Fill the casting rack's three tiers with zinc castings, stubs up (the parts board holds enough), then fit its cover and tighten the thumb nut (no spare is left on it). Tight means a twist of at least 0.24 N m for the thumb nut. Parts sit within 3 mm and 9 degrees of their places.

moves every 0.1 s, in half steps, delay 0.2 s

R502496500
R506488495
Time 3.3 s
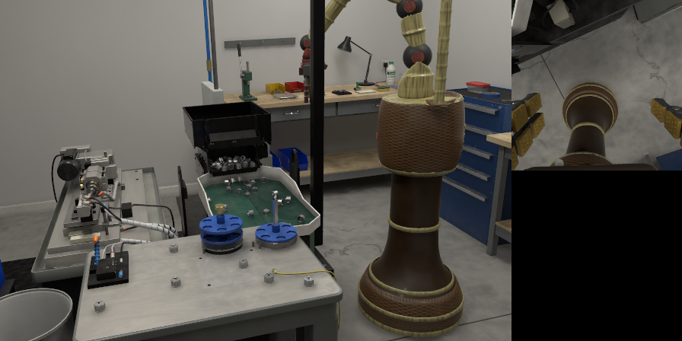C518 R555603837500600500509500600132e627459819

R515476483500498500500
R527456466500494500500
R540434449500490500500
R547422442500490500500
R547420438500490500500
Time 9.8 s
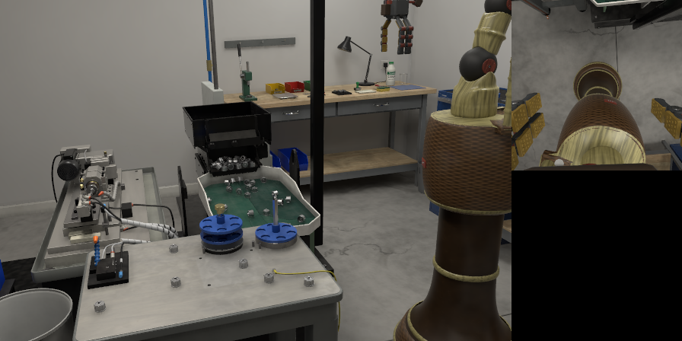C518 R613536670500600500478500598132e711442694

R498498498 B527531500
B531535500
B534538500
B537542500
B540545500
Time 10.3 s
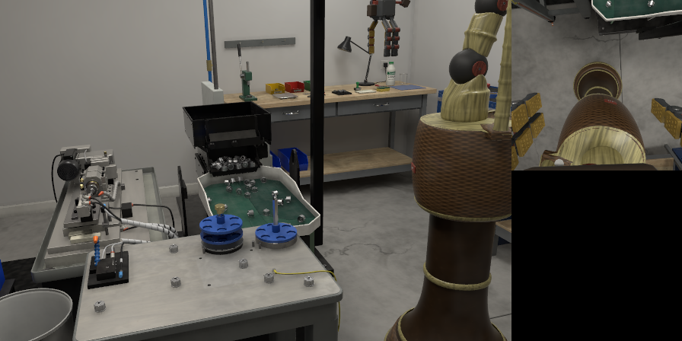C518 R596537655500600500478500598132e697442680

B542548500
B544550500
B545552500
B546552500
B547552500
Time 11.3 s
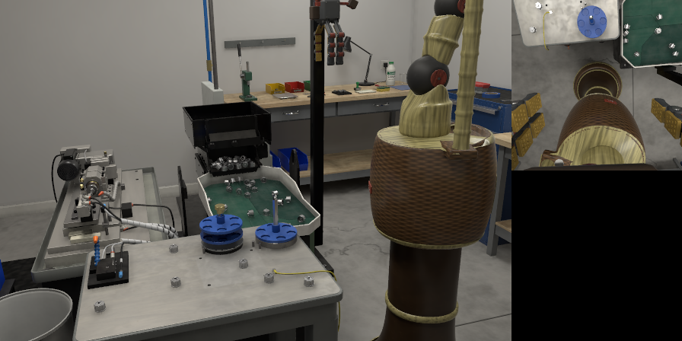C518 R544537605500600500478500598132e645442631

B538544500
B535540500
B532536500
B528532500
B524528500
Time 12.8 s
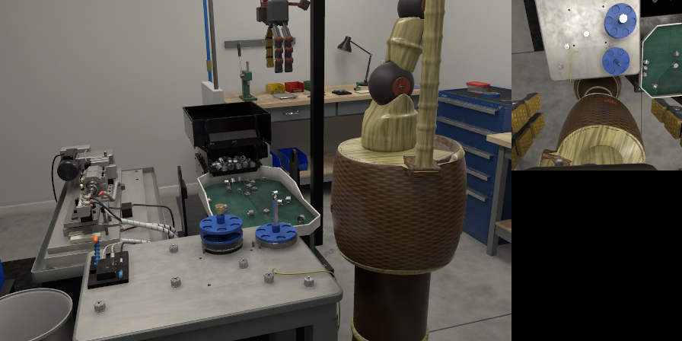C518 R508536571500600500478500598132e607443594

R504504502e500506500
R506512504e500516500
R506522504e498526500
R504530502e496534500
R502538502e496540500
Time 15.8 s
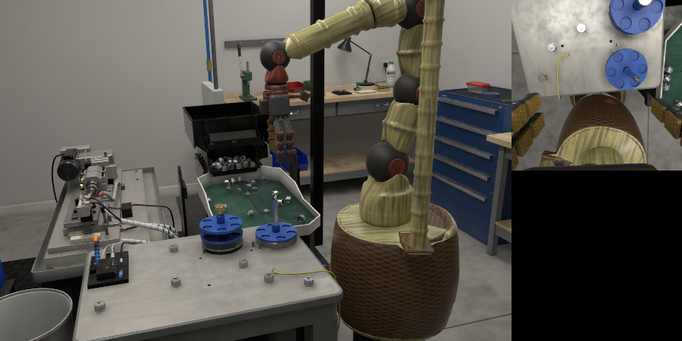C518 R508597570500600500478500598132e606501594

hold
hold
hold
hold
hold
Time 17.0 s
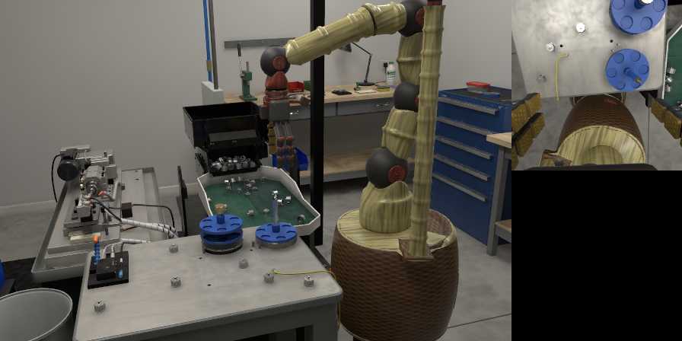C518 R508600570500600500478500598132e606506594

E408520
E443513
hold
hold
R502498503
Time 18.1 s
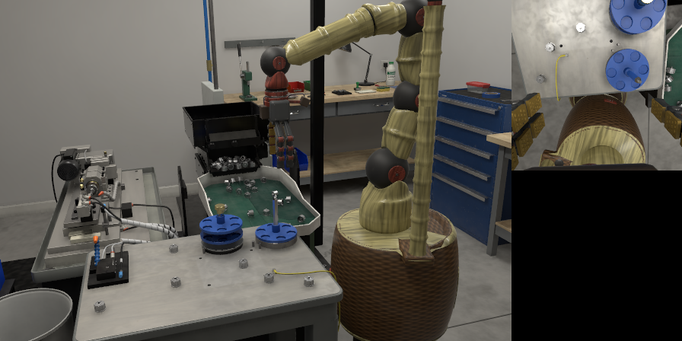C518 R508600570500600500478500598132e606506594

R434532528
R424538533501500502460
R423538534500500503460
R423538534500500503460
R423538534500500503460
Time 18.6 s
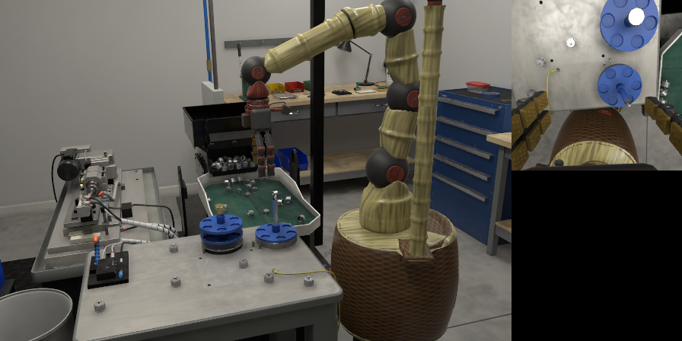C518 R493608576501600500478500598116e590506590

R422538533501500502460
R422540533501500502462
R428544531
R441546528501500504500
R463540518
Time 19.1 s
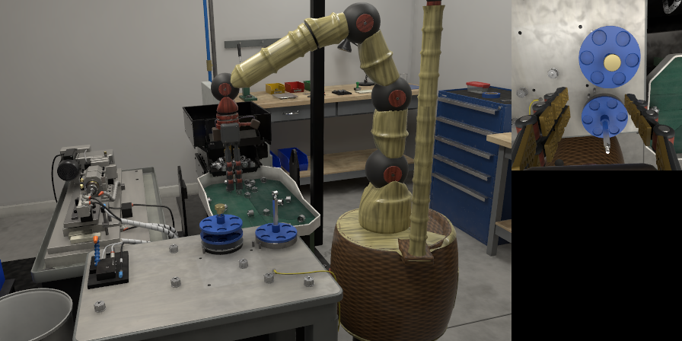C518 R470619584501600500478501598070e566509589

R486530508
R500514503
R501502502
hold
hold
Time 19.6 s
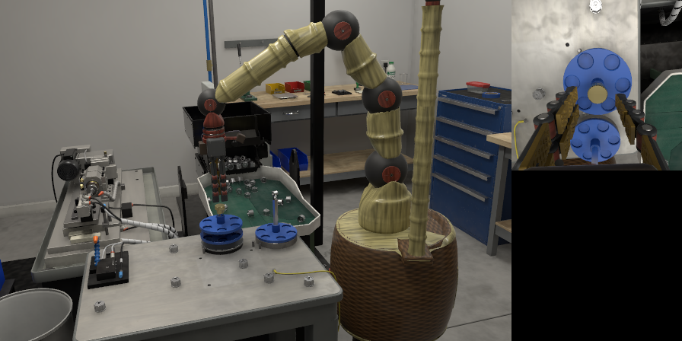C518 R461629588500600500478500598050e555513590

hold
hold
R501496502
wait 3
R502508503
R502518503
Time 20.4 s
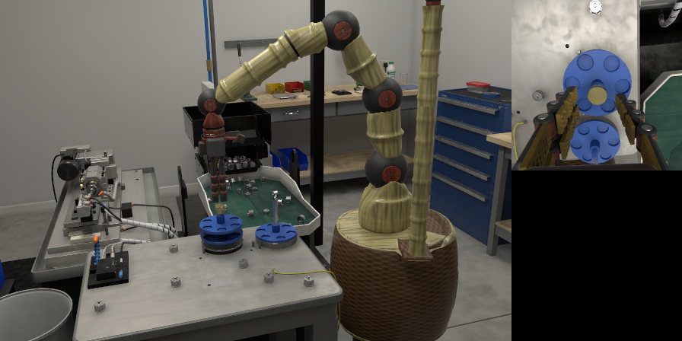C518 R460629588500600500478500598050e555513590

R502530503
R502536503
R504534502
R502522503
R502508503
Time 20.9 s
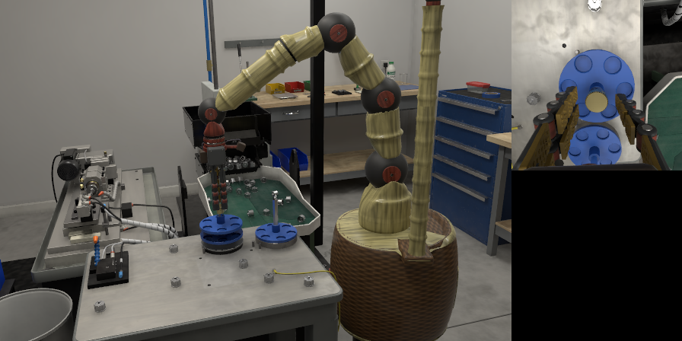C518 R461637588500600500478500598050e552514590

hold
R503498500
R503498500500500500460
R501498502500500500460
R501496502500500500460
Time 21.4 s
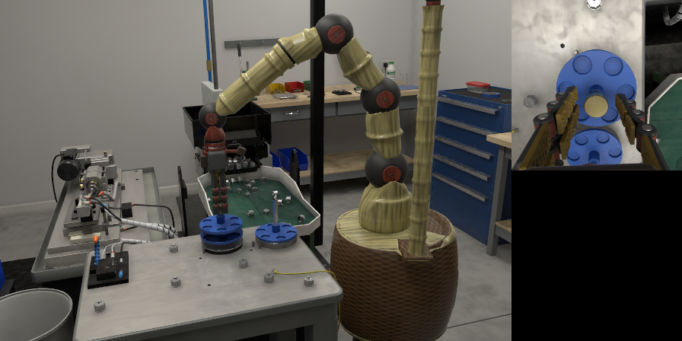C518 R461639588500600500478500598050e551515590

hold
R504496502500500500460
R502496503500500500461
hold
hold
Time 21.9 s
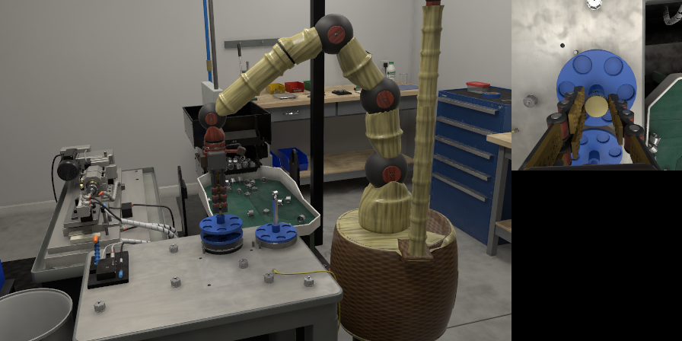C518 R461639588500600500478500598031e551515590

hold
hold
R501482502
R506466498
R525460486
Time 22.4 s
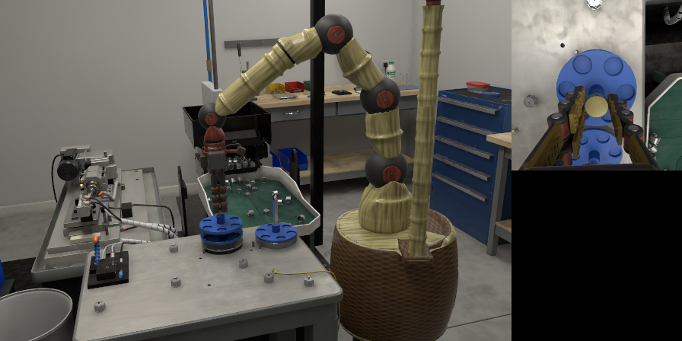C518 R461639588500600500478500598030e550515590

R548466471
R569478455
R581492445
R586500441
R586502441
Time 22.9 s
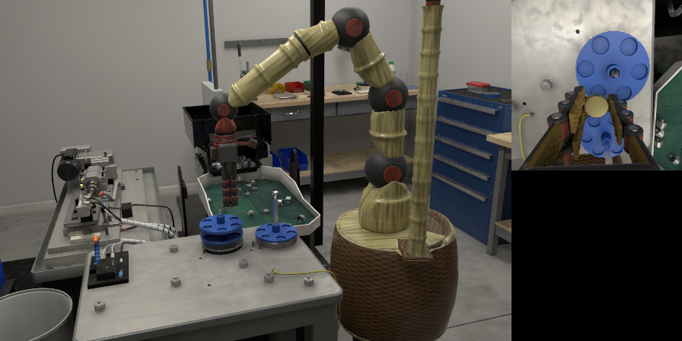C518 R472632581499600501478499598030e562511588

R584510442
R581520445
R570544453
R554570466
R533590480
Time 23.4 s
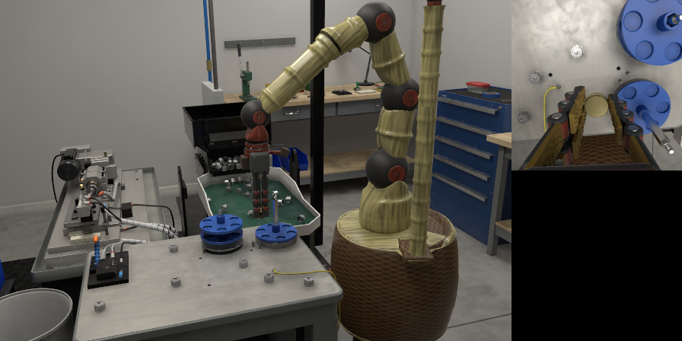C518 R494636565499600501478499598030e578508587

R514596492
R504592499
R504582502
R504556502
R504532502498500501512
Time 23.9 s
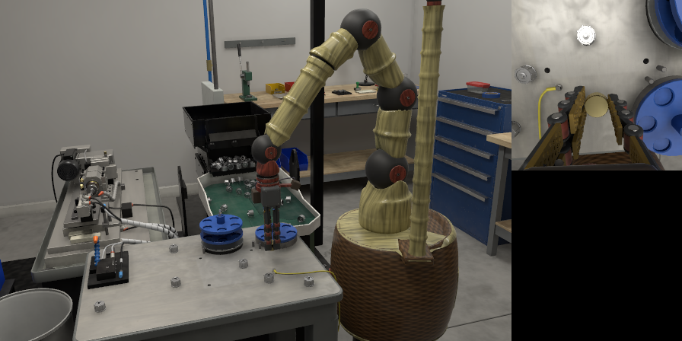C518 R500661561501600500478500598030e568513583

R502512503
hold
hold
hold
hold
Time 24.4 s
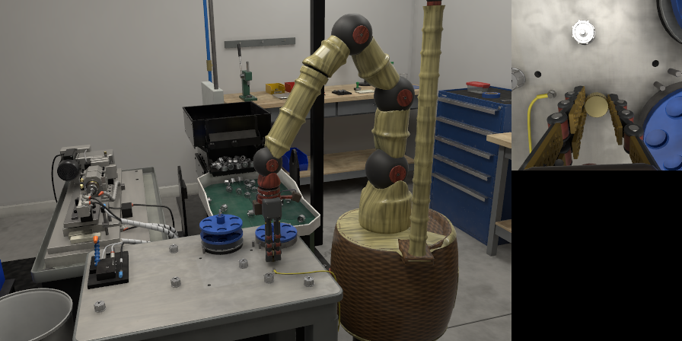C518 R500667561500600500478500598031e561516581

hold
hold
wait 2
R501480502500500500496
R494460499
R469446489
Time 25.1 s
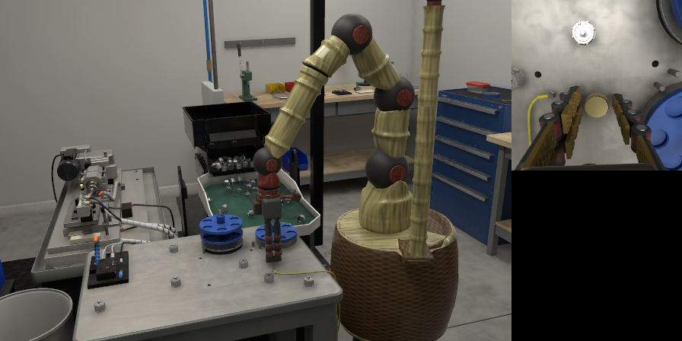C518 R500667561500600500478500598042e561516581

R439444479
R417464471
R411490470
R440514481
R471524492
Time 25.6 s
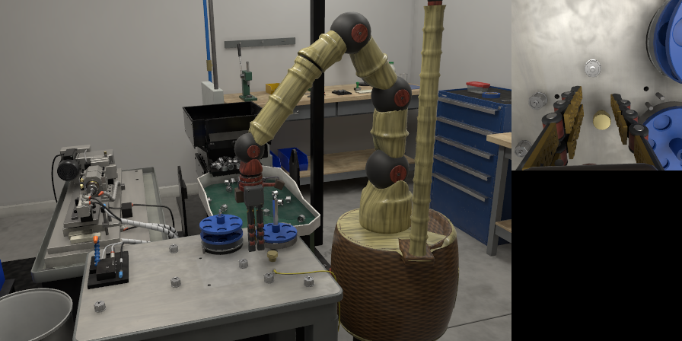C518 R485656555501600500478500598038e560515580

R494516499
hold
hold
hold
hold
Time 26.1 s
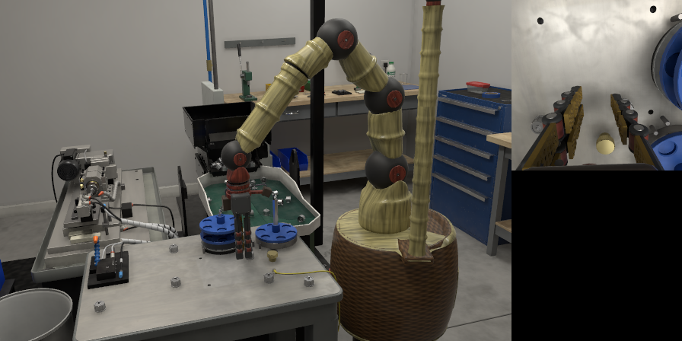C518 R479660553500600500478500598038e551518577

hold
R505492509500492500500
R508488517500482500500
R511484524498472501500
R513482530500466500500
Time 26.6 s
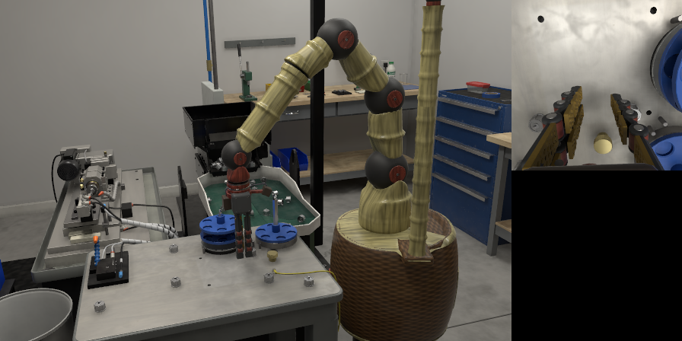C518 R479659554500600500474500597038e551518578

R511480534501462502500
R513480533501462502500
R513480533500462500500
R513480533500462500500
R513486533500462500500
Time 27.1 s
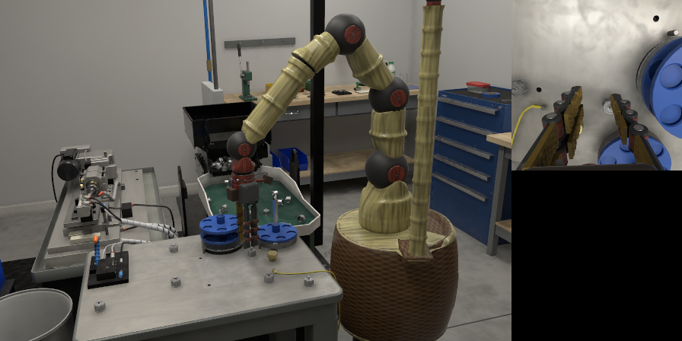C518 R482655562499600500444500583038e557515581

R512494531502464499500
R508508524502474499500
R505518514500486500500
R505514506500494500500
R502504503
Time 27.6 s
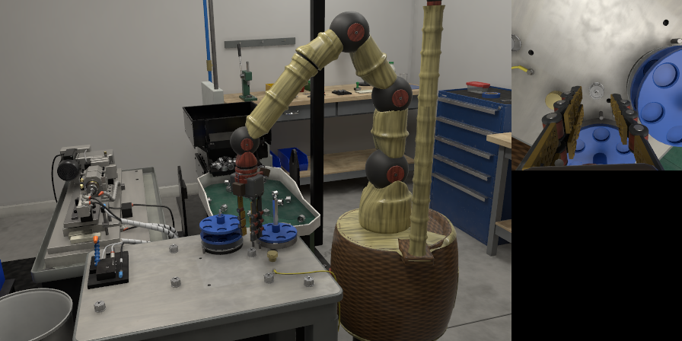C518 R484655570500600500422500562038e560514585

hold
hold
R503510500
R503524500
R504536502
R502540503
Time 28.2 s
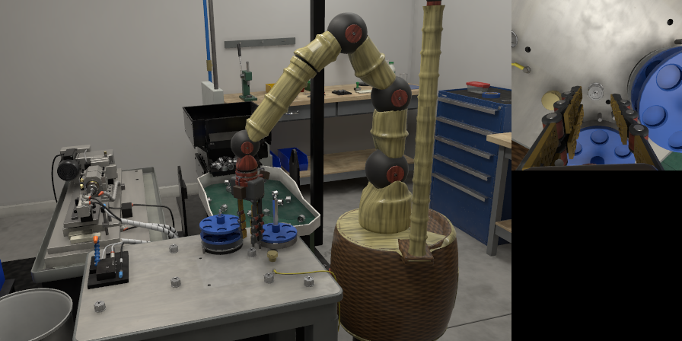C518 R484657570500600500421500561038e558515584

R504536502
R504528502
R503512500
R501502502
hold
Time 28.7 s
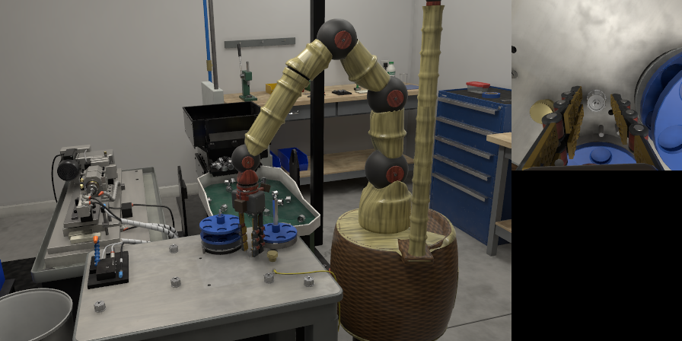C518 R485668570500600500421500561038e551519583

R504496502500500500462
hold
R501498502
R501498502
hold
hold
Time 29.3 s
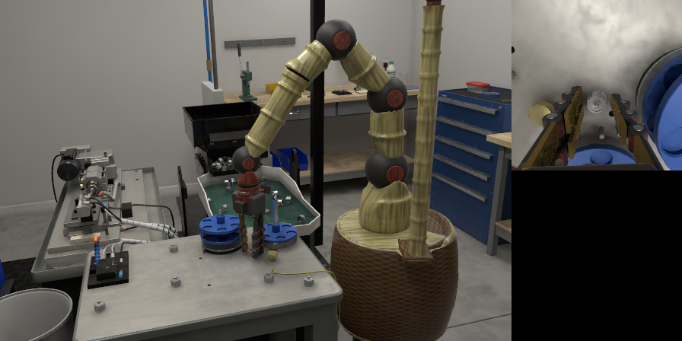C518 R485668570500600500421500561035e551519583

hold
hold
hold
hold
R502482503
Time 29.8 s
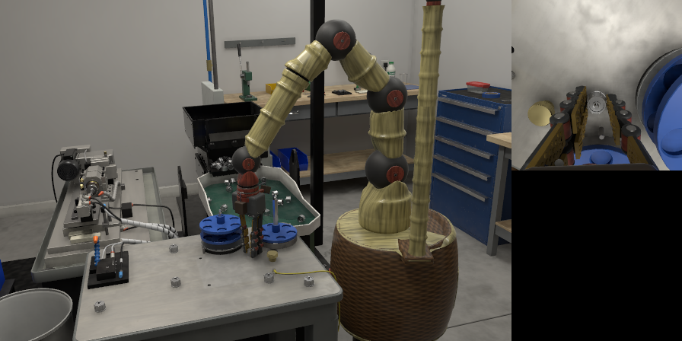C518 R485669570500600500421500561026e551519583

R506466505
R523446513
R543436523
R561440534
R575456541500500500500
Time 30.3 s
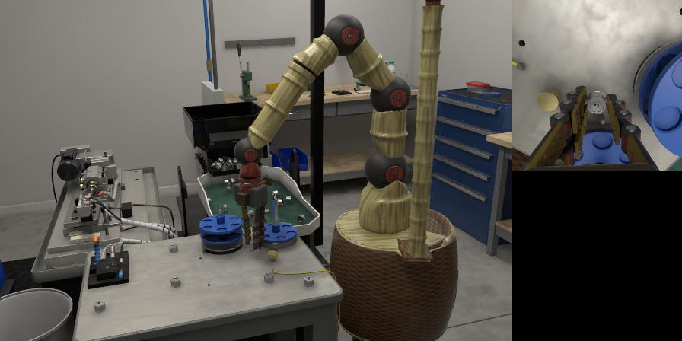C518 R488660572500600500421500561026e557516584

R577472541
R572488538
R548506526
R524518514
R508514507
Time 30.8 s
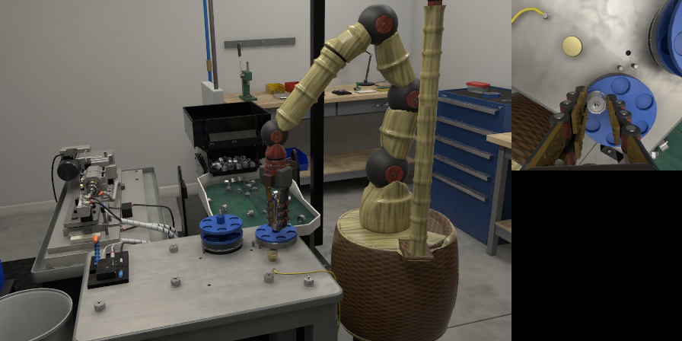C518 R506653582499600499421499561026e580510589

hold
hold
hold
hold
hold
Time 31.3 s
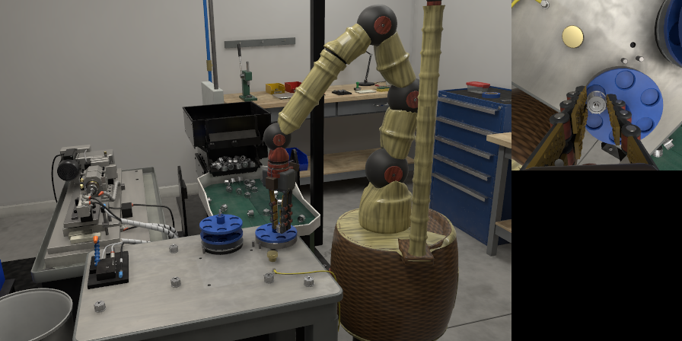C518 R508655583500600500421500561026e580510590

R501508502
R503518500
R502522499
R502520499
R503518500e475502497
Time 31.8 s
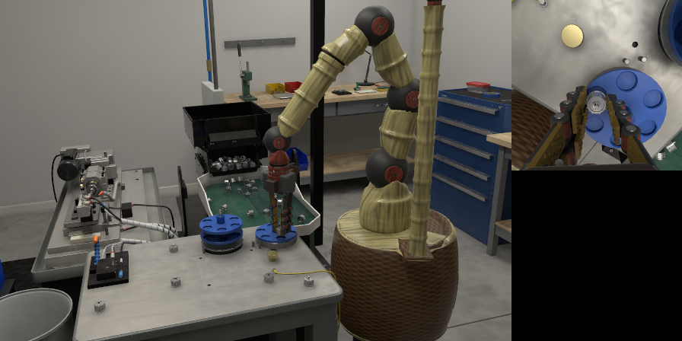C518 R508658583500600500421500561026e578511589

R504514502500500500510e478502497
R502508503500500500509e486502498
R501502502e493502498
Re493502498
hold
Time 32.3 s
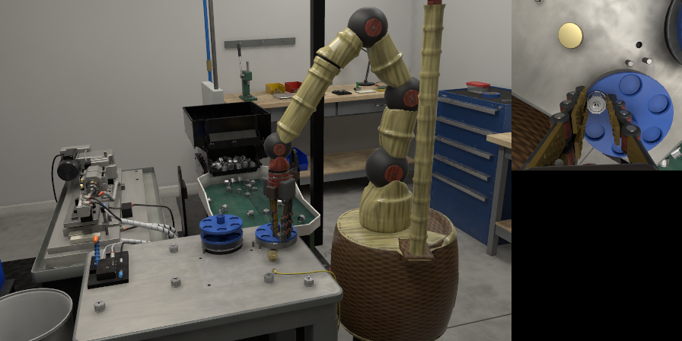C518 R508662582500600500421500561026e573512589

hold
R503500500
hold
hold
R503482500
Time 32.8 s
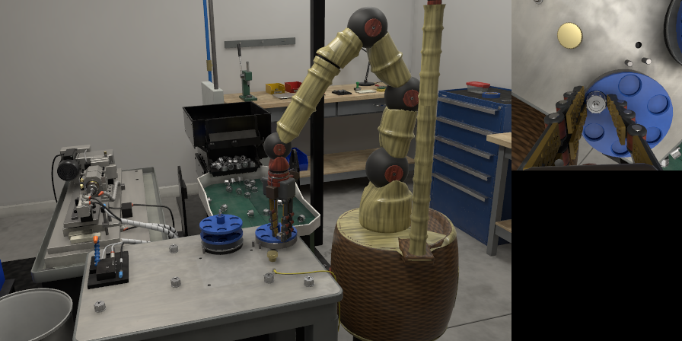C518 R508662582500600500421500561034e573512589

R504462495500502500500
R512450466500506500500
R523454434500512500500
R529474410500516500500
R530492398498518501503
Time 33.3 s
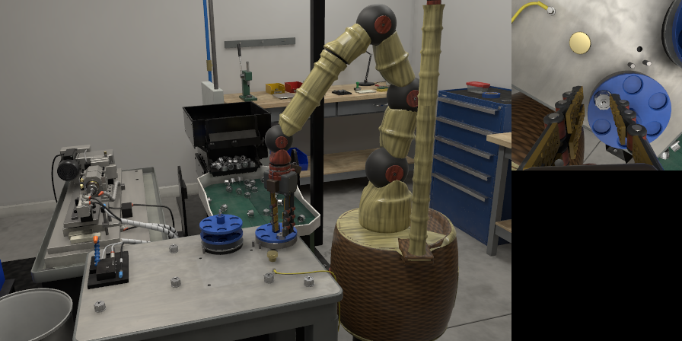C518 R509655577500600501423499563035e579510589

R531502396497520500500
R532502397496520498500
R533502396496518498500
R532502394497518500500
R532508397497520500500
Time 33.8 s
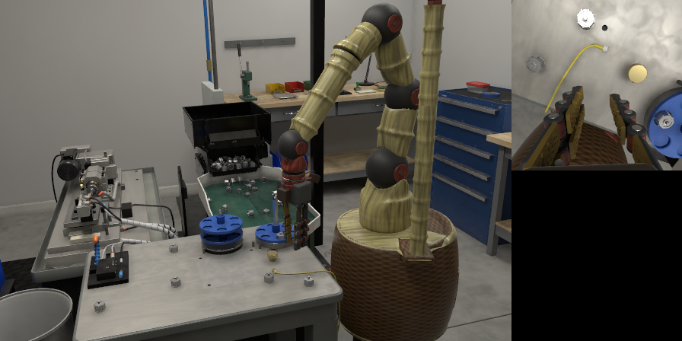C518 R517654549499600501435498576035e582510586

R528514408496518498500
R520524441496510498500
R510530474496504498500
R505520496
R501504502
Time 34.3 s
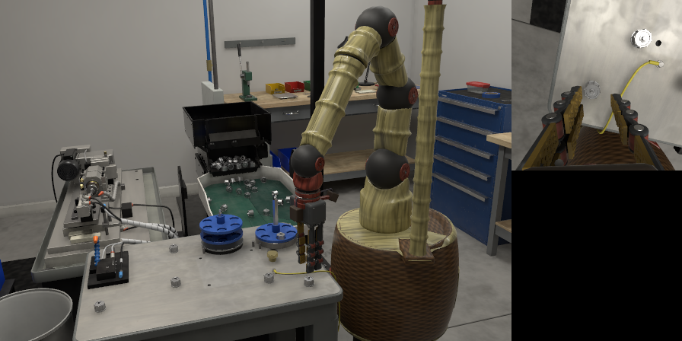C518 R524658527499600502446498584038e576512576

hold
R503496500498500501500
hold
R503500500
R502514499
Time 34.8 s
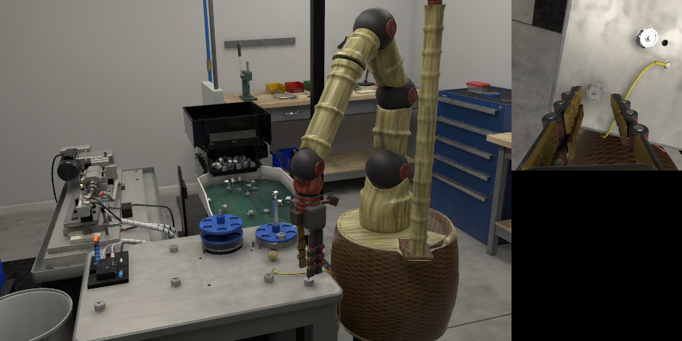C518 R524660527500600500446500584038e575512575

R500530497
R500536497
R502532499
R501518502
R502504503
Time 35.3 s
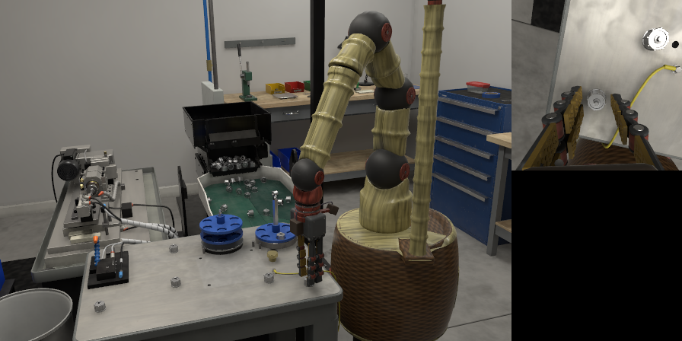C518 R524667526500600500446500584038e571514571

hold
R504496502500500500462
hold
hold
hold
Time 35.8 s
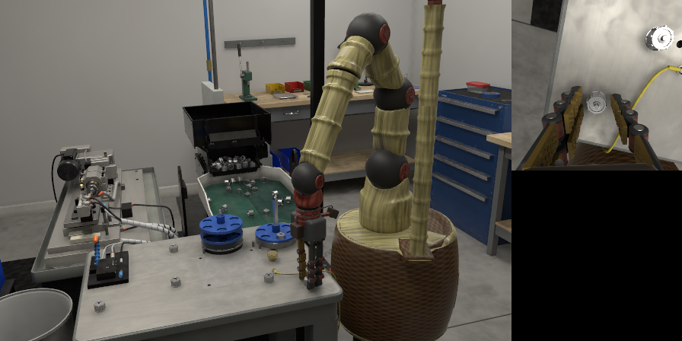C518 R524669526500600500446500584038e569515569

hold
hold
hold
hold
hold
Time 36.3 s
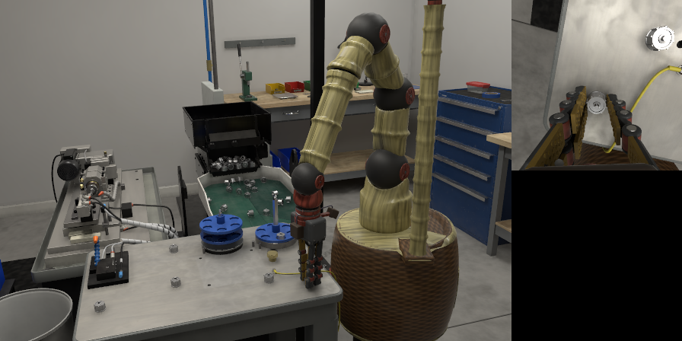C518 R524669526500600500446500584027e569515569

hold
R501480502
R500460507500502500500
R489446531500506500500
R476444557500512500500
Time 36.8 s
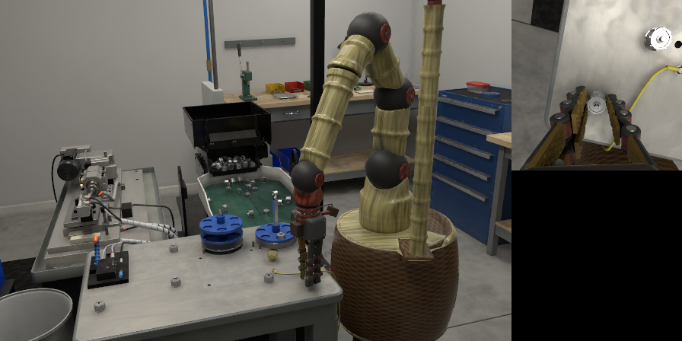C518 R524666526500600500446500584026e570515570

R465460580500516500500
R458478593501518502500
R456486597503520500500
R456488597503520500500
R457490599504518502500
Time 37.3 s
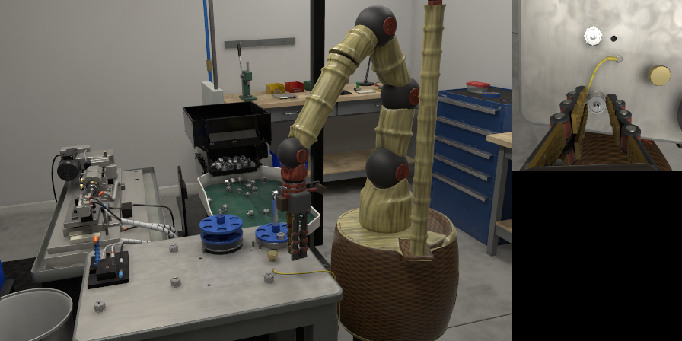C518 R515656544500600498458501591026e577511581

R459490600504518502500
R457488599503520500500
R457490599503520500500
R458494593504518502500
R463502584504516502500
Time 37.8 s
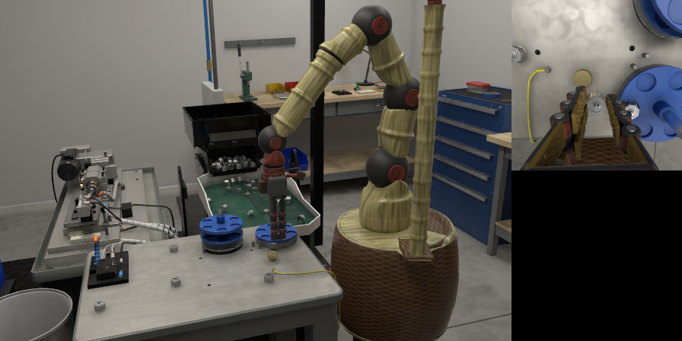C518 R503654570500600498475502597026e575511587

R477516556503512500500
R491526525503506500500
R499518508
R501504502
hold
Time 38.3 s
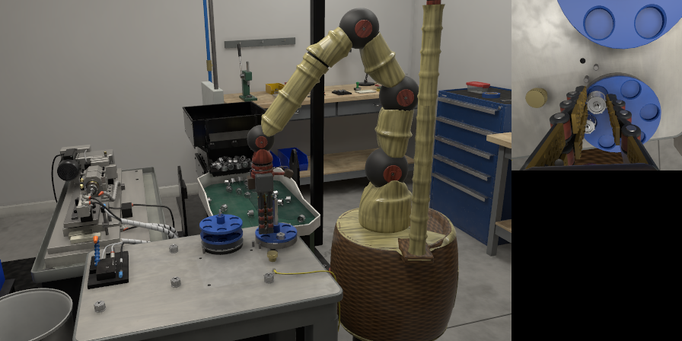C518 R496658585500600500486500599026e568512589

hold
R501506504
R501516504
R501520504
R501516502500500500510
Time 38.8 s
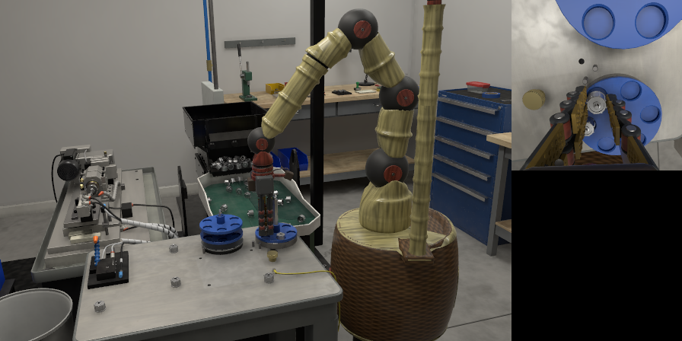C518 R496659586500600500485500599026e567513589

R503508500500500500509
hold
hold
hold
R502500503
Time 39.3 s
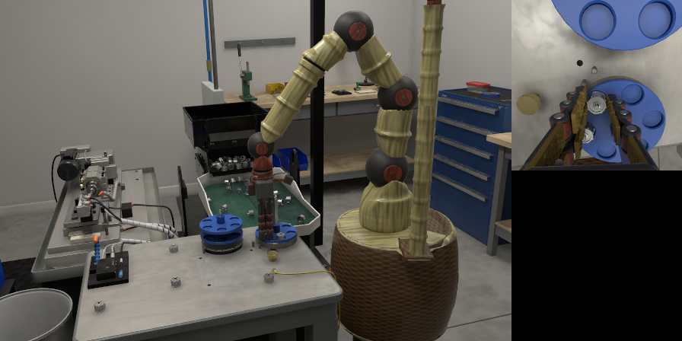C518 R496662586500600500486500599027e564514589

hold
hold
hold
R503484500
R501464502
